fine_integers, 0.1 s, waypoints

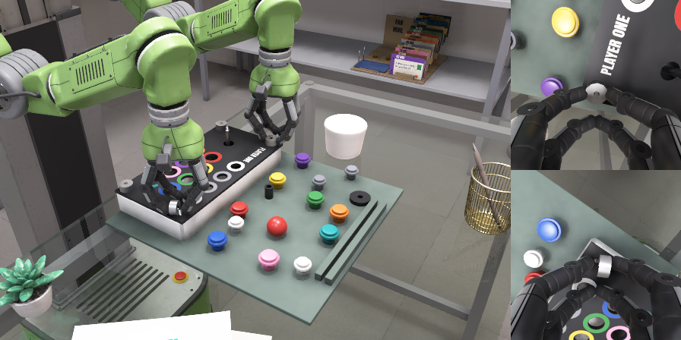R 444 -130 69, 0 0 -100, -83 -56 0, 17, tips 19 -10 147, 18 23 146, -18 6 147, -18 -8 147. L 461 141 69, -1 0 -100, -98 -21 1, 17, tips 18 17 145, 18 -16 146, -18 -5 145, -18 4 145. Base. Camera 912 -600 551, -47 69 -55, 84 55 -2
44435,-13049,6878,27729,-14728,28,1737,1889,-995,14671,1842,2342,14637,-1842,601,14712,-1842,-781,14700,46052,14112,6950,24366,-19758,-56,1697,1835,1672,14547,1842,-1625,14592,-1842,-517,14541,-1842,436,14547,0,0,0

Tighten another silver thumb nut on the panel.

44499,-12993,6889,27685,-14814,20,0,1789,1733,13125,1842,-1384,12815,-1842,-2873,12222,-1842,2661,12316,46002,14066,7073,24284,-19844,-52,287,1833,-853,13205,1842,2138,12358,-1842,2895,12126,-1842,-3027,11914,10,-51,1
